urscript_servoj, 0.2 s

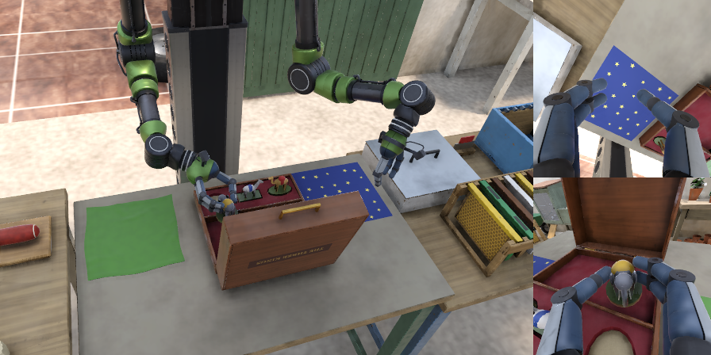R joints 0 -27 101 85 -60 -4, 443 -76 106, 91 35 -23, 37 -93 4, 27, tips 0 -21 145, 12 23 146, -12 22 147. L joints 31 5 105 44 -103 101, 484 370 134, 9 0 -100, 50 -87 5, 40, tips 0 29 145, 12 -28 147, -12 -28 147. Torso joints 716. Base. Camera 1184 -293 985, -65 28 -71, 32 94 9
servoj([-0.0036, -0.4663, 1.7700, 1.4909, -1.0484, -0.0764]) # right
rq_move(201) # right
set_thumb([0.000, -0.021, 0.145]) # right
set_index([0.012, 0.023, 0.146]) # right
set_middle([-0.012, 0.022, 0.147]) # right
servoj([0.5448, 0.0939, 1.8383, 0.7694, -1.7920, 1.7542]) # left
rq_move(173) # left
set_thumb([0.000, 0.029, 0.145]) # left
set_index([0.012, -0.028, 0.147]) # left
set_middle([-0.012, -0.028, 0.147]) # left
set_torso([0.716])
set_base([0.000, 0.000, 0.0000])

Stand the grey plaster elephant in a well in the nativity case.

servoj([-0.0006, -0.4798, 1.7785, 1.4931, -1.0510, -0.0845]) # right
rq_move(230) # right
set_thumb([0.000, -0.007, 0.140]) # right
set_index([0.012, 0.011, 0.143]) # right
set_middle([-0.012, 0.009, 0.143]) # right
servoj([0.5453, 0.0931, 1.8395, 0.7697, -1.7923, 1.7540]) # left
rq_move(174) # left
set_thumb([0.000, 0.030, 0.145]) # left
set_base([0.000, 0.000, 0.0001])
